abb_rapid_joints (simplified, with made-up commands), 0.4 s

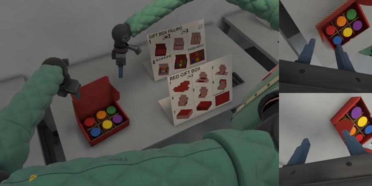R joints 83 31 -104 99 -92 67 29, 745 -17 250, -7 15 -99, -62 77 16, 74. L joints 98 52 -117 105 92 -56 -17, 779 273 313, 9 -19 -98, -92 -38 -1, 45. Torso joints 925. Base. Camera 227 562 1076, 34 -50 -80, -80 -60 4
T_ROB_R: MoveAbsJ [83.2,30.6,-104.0,98.8,-92.2,66.8,29.0], v10, fine, tool0;
T_ROB_R: g_MoveTo 74.4;
T_ROB_L: MoveAbsJ [98.1,52.2,-117.4,104.7,92.0,-56.4,-17.4], v10, fine, tool0;
T_ROB_L: g_MoveTo 45.5;
Set_torso [925.3];
Set_base [0.0,0.0,0.0];

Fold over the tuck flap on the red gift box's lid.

T_ROB_R: MoveAbsJ [81.4,26.9,-101.4,86.7,-79.9,74.8,6.1], v150, fine, tool0;
T_ROB_R: g_MoveTo 86.4;
T_ROB_L: MoveAbsJ [99.2,48.8,-117.9,103.3,94.0,-59.8,-28.1], v60, fine, tool0;
T_ROB_L: g_MoveTo 50.5;
Set_torso [923.8];
